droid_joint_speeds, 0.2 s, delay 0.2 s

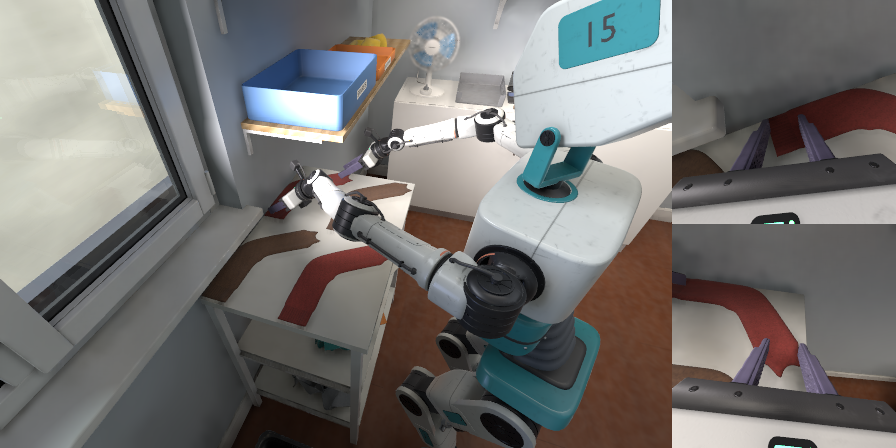R joints 90 33 -113 59 -84 21 7, 769 -218 821, 71 29 -65, 37 -93 0, 51. L joints 88 -3 -122 33 -113 42 71, 804 103 817, 75 13 -65, 17 -99 -1, 50. Torso joints 271. Base. Camera 6 631 1545, 52 -54 -66, -73 -68 -2

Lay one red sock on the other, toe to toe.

[0.00, 0.00, 0.00, -0.01, 0.01, 0.00, -0.01, 0.60, -0.01, -0.03, 0.01, -0.06, 0.02, 0.00, -0.04, 0.61, 0.000, 0.000, 0.000, 0.00]
